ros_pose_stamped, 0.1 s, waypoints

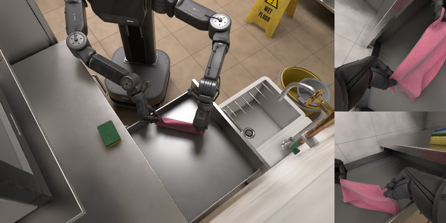R 587 288 85, 2 76 -65, 100 -6 -3, 0, tips 13 32 106, 19 41 105, 7 42 107, -8 36 47, -18 35 43. L 599 474 90, 6 16 -98, -98 21 -2, 0, tips 14 -32 105, 21 -40 105, 6 -40 107, -8 -36 48, -18 -34 44. Camera 1042 416 1141, -42 -8 -90, -18 98 0
right_pose: {position: {x: 0.5871, y: 0.2878, z: 0.0851}, orientation: {x: -0.664, y: -0.618, z: -0.295, w: 0.300}}
right_gripper: {position: 0.0000}
right_thumb: {thumb_x: 0.0127, thumb_y: 0.0315, thumb_z: 0.1057}
right_index: {index_x: 0.0191, index_y: 0.0410, index_z: 0.1052}
right_middle: {middle_x: 0.0070, middle_y: 0.0415, middle_z: 0.1068}
right_ring: {ring_x: -0.0082, ring_y: 0.0358, ring_z: 0.0470}
right_little: {little_x: -0.0184, little_y: 0.0350, little_z: 0.0429}
left_pose: {position: {x: 0.5994, y: 0.4743, z: 0.0901}, orientation: {x: -0.627, y: 0.774, z: 0.045, w: 0.075}}
left_gripper: {position: 0.0000}
left_thumb: {thumb_x: 0.0138, thumb_y: -0.0318, thumb_z: 0.1051}
left_index: {index_x: 0.0214, index_y: -0.0404, index_z: 0.1050}
left_middle: {middle_x: 0.0064, middle_y: -0.0399, middle_z: 0.1065}
left_ring: {ring_x: -0.0083, ring_y: -0.0358, ring_z: 0.0483}
left_little: {little_x: -0.0184, little_y: -0.0343, little_z: 0.0437}

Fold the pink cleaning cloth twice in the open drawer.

right_pose: {position: {x: 0.5989, y: 0.2861, z: 0.0782}, orientation: {x: -0.664, y: -0.618, z: -0.298, w: 0.297}}
right_thumb: {thumb_x: 0.0138, thumb_y: 0.0522, thumb_z: 0.0981}
right_index: {index_x: 0.0174, index_y: 0.0330, index_z: 0.1012}
right_middle: {middle_x: 0.0036, middle_y: 0.0310, middle_z: 0.1007}
right_ring: {ring_x: -0.0083, ring_y: 0.0343, ring_z: 0.0483}
right_little: {little_x: -0.0179, little_y: 0.0343, little_z: 0.0429}
left_pose: {position: {x: 0.6058, y: 0.4727, z: 0.0688}, orientation: {x: -0.625, y: 0.776, z: 0.043, w: 0.075}}
left_thumb: {thumb_x: 0.0133, thumb_y: -0.0422, thumb_z: 0.1020}
left_index: {index_x: 0.0189, index_y: -0.0353, index_z: 0.1029}
left_middle: {middle_x: 0.0047, middle_y: -0.0333, middle_z: 0.1033}
left_ring: {ring_x: -0.0086, ring_y: -0.0360, ring_z: 0.0483}
left_little: {little_x: -0.0181, little_y: -0.0350, little_z: 0.0430}
